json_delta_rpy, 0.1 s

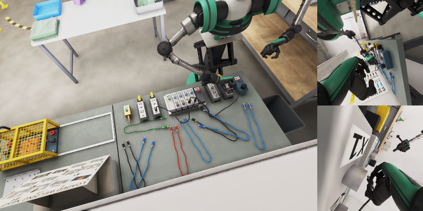R 459 -109 85, 88 37 -31, -41 91 -8, 3, tips 17 34 107, 19 58 108, 6 46 62, -10 43 55, -22 42 50. L 332 171 167, 80 -43 -42, 47 88 0, 12, tips 17 -28 106, 17 -66 108, 6 -44 74, -10 -40 66, -21 -39 59. Base. Camera 876 -654 992, -46 3 -89, 25 96 -9

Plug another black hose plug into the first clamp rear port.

{"right": {"position": {"x": 2.5, "y": 1.1, "z": 0.2}, "rotation": {"roll": 0.0, "pitch": 0.0, "yaw": 0.3}, "grip": 0.00}}
